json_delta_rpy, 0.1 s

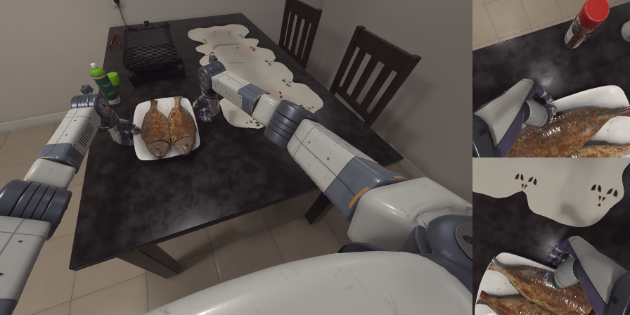R 795 -85 64, 44 66 -61, 0 -67 -74, 23, tips 15 28 124, 21 65 125, 4 66 125, -12 66 122, -27 67 109. L 788 172 33, 42 -67 -62, 0 -68 73, 0, tips 17 -47 120, 17 -59 125, 4 -58 125, -12 -57 122, -29 -58 110. Camera 123 -23 574, 58 -20 -79, -32 -95 0

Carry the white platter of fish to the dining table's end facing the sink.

{"right": {"position": {"x": 0.4, "y": 3.2, "z": -6.4}, "grip": 0.14, "thumb": {"thumb_x": -1.8, "thumb_y": -10.2, "thumb_z": 2.8}, "index": {"index_x": 0.0, "index_y": 3.4, "index_z": 1.7}, "middle": {"middle_x": 0.0, "middle_y": 1.2, "middle_z": 0.7}}}
